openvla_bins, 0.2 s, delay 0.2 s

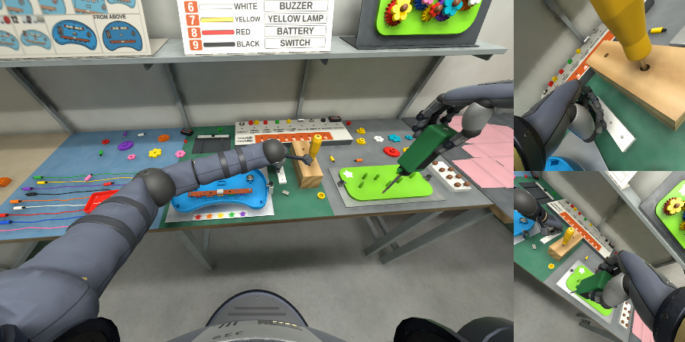R 361 -65 367, 0 66 75, -23 -73 65, 35, tips 16 21 124, 20 71 125, 4 71 126, -12 71 122, -28 67 109. L 89 -16 709, 2 60 80, -26 78 -57, 0, tips 17 -35 106, 19 -54 108, 7 -43 72, -10 -40 64, -22 -39 58. Base. Head 0 49. Camera 534, 0 -66 -75

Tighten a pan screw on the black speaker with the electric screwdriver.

128 128 128 128 128 128 53 128 128 128 128 128 128 128 128 128 128 128 128 128 128 128 127 127 127 128 128 128 0 128 128 128 128 128 128 128 128 128 128 128 128 128 128 128 128 128 128 128 128
